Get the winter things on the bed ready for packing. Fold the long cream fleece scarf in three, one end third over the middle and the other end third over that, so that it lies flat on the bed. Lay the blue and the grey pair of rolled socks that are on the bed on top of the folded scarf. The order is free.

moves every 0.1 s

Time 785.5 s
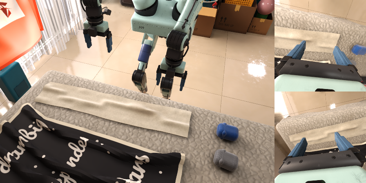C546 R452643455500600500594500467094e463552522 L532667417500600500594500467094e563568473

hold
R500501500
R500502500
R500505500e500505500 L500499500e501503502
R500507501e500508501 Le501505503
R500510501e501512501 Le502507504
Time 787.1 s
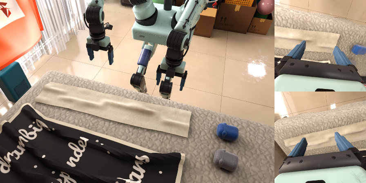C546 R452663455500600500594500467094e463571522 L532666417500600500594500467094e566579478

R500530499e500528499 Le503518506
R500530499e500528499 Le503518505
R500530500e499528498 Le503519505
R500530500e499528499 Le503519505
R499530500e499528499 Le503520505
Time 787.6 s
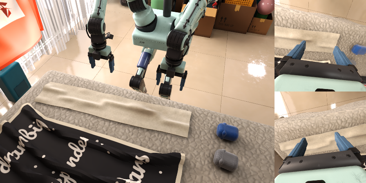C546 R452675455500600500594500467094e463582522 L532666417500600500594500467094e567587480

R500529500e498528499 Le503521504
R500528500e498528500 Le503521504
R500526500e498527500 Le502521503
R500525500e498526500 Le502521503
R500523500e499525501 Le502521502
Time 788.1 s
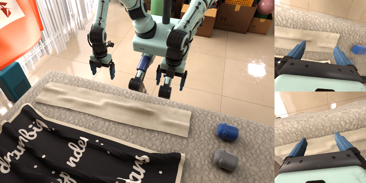C546 R452686455500600500594500467094e462593522 L532666417500600500594500467094e568595482

R500521500e499524501 L500501500e502522502
R500519500e499522501 Le501520502
R500516500e498518501 Le501517501
R500514500e498514500 Le501513501
R500512500e499511500 Le500510500
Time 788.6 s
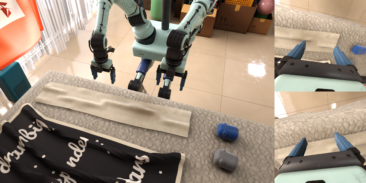C546 R452693455500600500594500467094e462602522 L532666417500600500594500467094e569603483

R500510500e499508499 L500501500
R500508500e499506499
hold
hold
hold
hold
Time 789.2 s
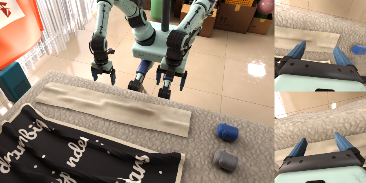C546 R452696455500600500594500467094e462604522 L532666417500600500594500467094e569605483

R484499496498500500492 L506512492498499501490
R468498491496499501481 L513523485495499502475
R450497487494499501500 L521536476492498504500
R441496484492498501489 L525542472491498505486
R436495483491498502500 L527545469490497505500
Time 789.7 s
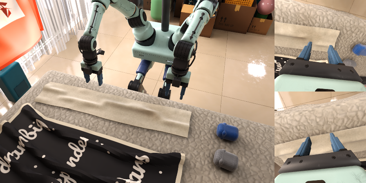C546 R436695451499600493595499468064e458607521 L539678410496600492595501469055e572605482

R435495483491498502489 L527544469490497505497
R435496483491498502500 L526540470490497504500
R435498483491499502500 L525534472491498504500
R436502483491499502500 L522527475492498503500
R439505484492499502500 L519522479493499503500
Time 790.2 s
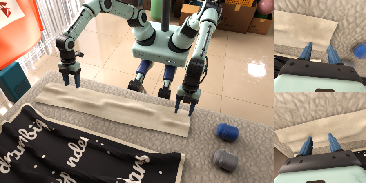C546 R412693444497598482596497471053e449617518 L548692399491598480596503472052e576610478

R447508486493498501500 L513514486
R457509489494499501500
R473507493496499501500
hold
hold
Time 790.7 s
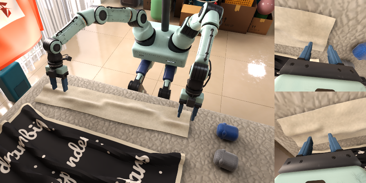C546 R396696440496597475596496473053e443630514 L552695395490597476596503472052e578611476

R499500499
hold
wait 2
L502510499
L505520498
L506529498
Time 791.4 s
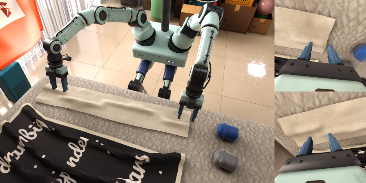C546 R396696440496597475596497473053e443631514 L552698395490597476596503472052e578612475

L505530498
L503525499
L501519500
hold
L500505500
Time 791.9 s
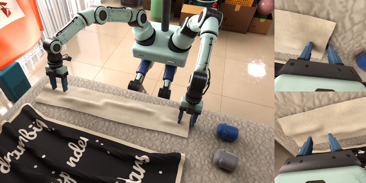C546 R396696440496597475596497473053e443631514 L553707395489596476596504472052e578616473

hold
hold
L499504500500499500492
L498503500500499499484
L498503501
L499504501500500499490
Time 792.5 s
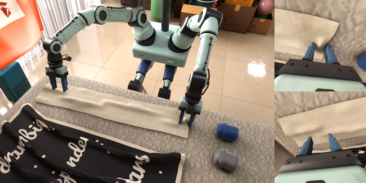C546 R396696440496597475596497473053e443631514 L552707395489596476596504473036e577616473

L498504501500500499490
L498504501500500499490
L497504501501500499490
L497504501501500499493
L496504502
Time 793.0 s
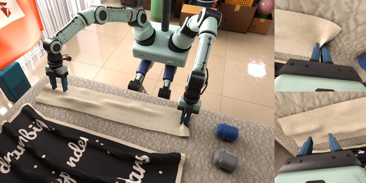C546 R396696440496597475596497473053e443631514 L551706395489597476596504473011e577616473

L497504502500500499495
L495504502500500500495
L495504502
hold
hold
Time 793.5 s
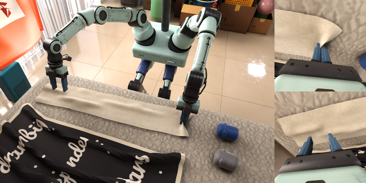C546 R396696440496597475596497473053e443631514 L550706395490596476596504473006e576615473

L498504501500500500490
hold
hold
hold
L509491498
L521477495
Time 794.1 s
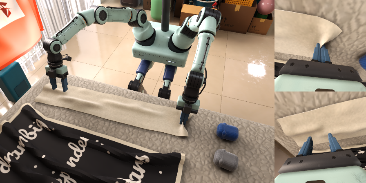C546 R396696440496597475596497473053e443631514 L550706395490596475596503473005e576615473

L537464490
L547457486
L554458484
L554460484
L535458490500500498500
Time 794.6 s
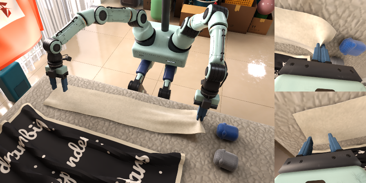C546 R396696440496597475596497473053e443631514 L568691390490597476596504473005e584613476

L509455497499500497500
L480454505498500496500
L460457511498500495500
L447462515498500495500
L440469518498500495500
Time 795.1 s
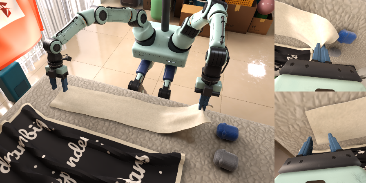C546 R396696440496597475596497473053e443631514 L562673392494596474596498473005e581607480

L437477519497500495500
L434484519497501495500
L432491519498501495500
L432496519498501495500
L432501520498500496500
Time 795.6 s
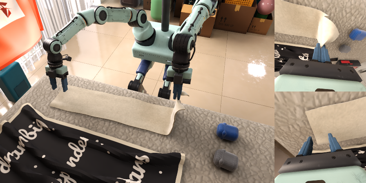C546 R396696440496597475596497473053e443631514 L535666400501596471596491472005e570604483

L432506520497500495500
L433511520497500495500
L435517519496501493500
L437523518495501493500
L440529518494501492500
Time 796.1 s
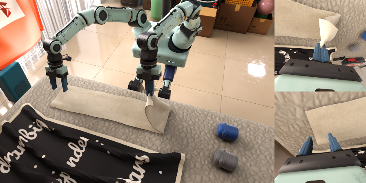C546 R396696440496597475596497473053e443631514 L508671408508594466594482473005e552609483

L443533517494501492500
L448537516495501492500
L453539514495501493500
L457541513496501493500
L461542511496501493500
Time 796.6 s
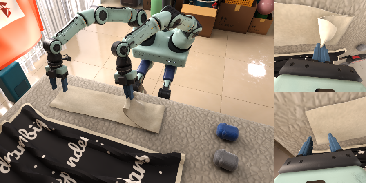C546 R396696440496597475596497473053e443631514 L486686414518590460592470473005e532621485

L464542510496501493500
L468540509496501494500
L473535508496501495500
L482523506
L491512503
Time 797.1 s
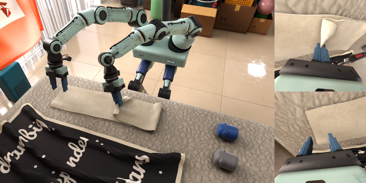C546 R396696440496597475596497473053e443631514 L473701418525586455588461474005e519639488

hold
hold
hold
hold
hold
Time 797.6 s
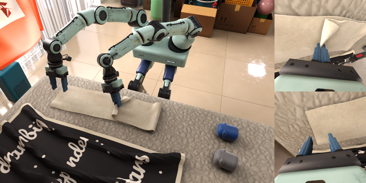C546 R396696440496597475596497473053e443631514 L473702418525586455588461474005e518640488

hold
hold
hold
hold
hold
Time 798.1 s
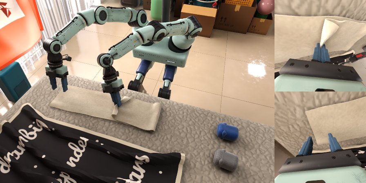C546 R396696440496597475596497473053e443631514 L473702418525586455588461474005e518640488

L500498500500500500517
L499496502500500500523
L497490505
L495484509500499500508
L494473513499494503500
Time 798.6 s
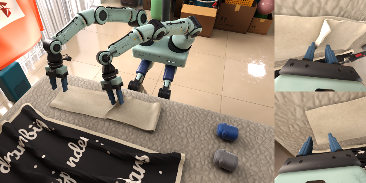C546 R396696440496597475596497473053e443631514 L472699420525586455589461474036e518638489

L495465515498489505507
L505463512499484507500
L518469505500481506504
L537479495500479507500
L551490487500478507504
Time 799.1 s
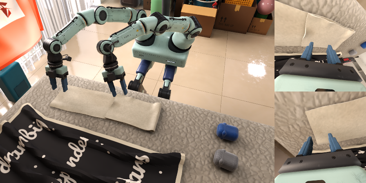C546 R396696440496597475596497473053e443631514 L478686422527588460595469497051e521630490

L561496481499478508500
L565500479500478508504
L566500479500479508500
L565500479499479508504
L565500479499479508500
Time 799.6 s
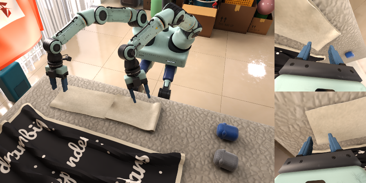C546 R396696440496597475596497473053e443631514 L502686414528590467595479524059e537616485

L565501479499478508504
L565500479499478508500
L565500478499479508504
L564500478499479508500
L565500478499479508504
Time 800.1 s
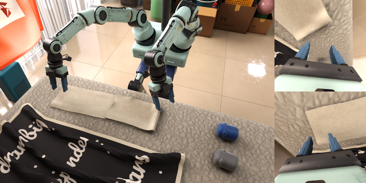C546 R396696440496597475596497473053e443631514 L531686404526593474583492555071e552611481

L564500479499479508500
L565500479499478508504
L564500478499478508500
L564500478499478508504
L564500478499479508500
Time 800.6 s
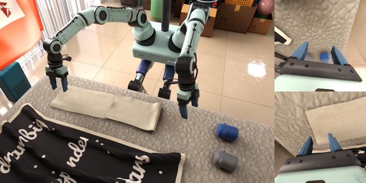C546 R396696440496597475596497473053e443631514 L558686396522596481562501578079e564612477

L564500478499479508503
L564501478499479508500
L563503478499479507500
L559507480499483506500
L553511481499487505500
